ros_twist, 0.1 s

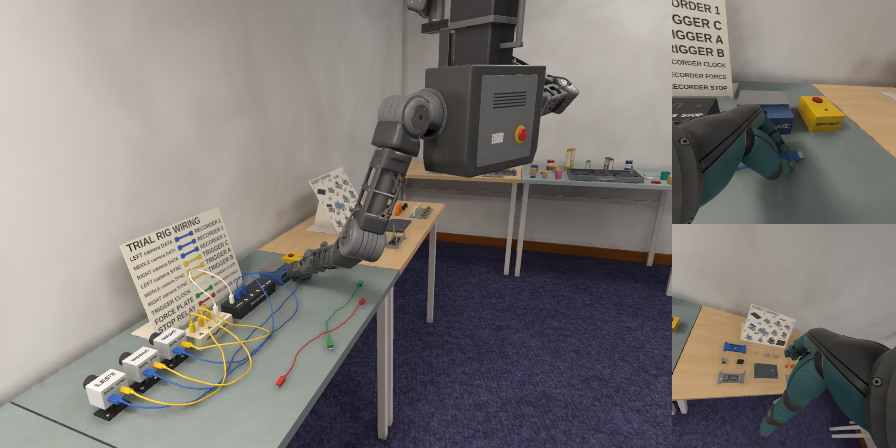R 399 -352 622, 0 0 -100, 100 0 0, 96, tips 15 -12 123, 21 106 124, 4 106 125, -13 107 122. L 543 260 13, 38 -52 -76, -83 -55 -3, 4, tips 18 -33 124, 16 -59 125, 7 -44 68, -10 -41 59. Base. Camera -694 1004 681, 77 -56 -30, -60 -80 -4

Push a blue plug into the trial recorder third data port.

right_twist: {linear: {x: 0.000, y: 0.000, z: 0.000}, angular: {x: 0.00, y: 0.00, z: 0.00}}
right_gripper: {position: 0.096}
right_thumb: {thumb_x: 0.000, thumb_y: 0.000, thumb_z: 0.000}
right_index: {index_x: 0.000, index_y: 0.000, index_z: 0.000}
right_middle: {middle_x: 0.000, middle_y: 0.000, middle_z: 0.000}
right_ring: {ring_x: 0.000, ring_y: 0.000, ring_z: 0.000}
left_twist: {linear: {x: -0.006, y: 0.001, z: 0.020}, angular: {x: 0.00, y: 0.00, z: 0.00}}
left_gripper: {position: 0.000}
left_thumb: {thumb_x: 0.000, thumb_y: 0.000, thumb_z: 0.000}
left_index: {index_x: 0.000, index_y: 0.000, index_z: 0.000}
left_middle: {middle_x: 0.000, middle_y: 0.000, middle_z: 0.000}
left_ring: {ring_x: 0.000, ring_y: 0.000, ring_z: 0.000}
cmd_vel: {linear: {x: 0.000, y: 0.000}, angular: {z: 0.00}}
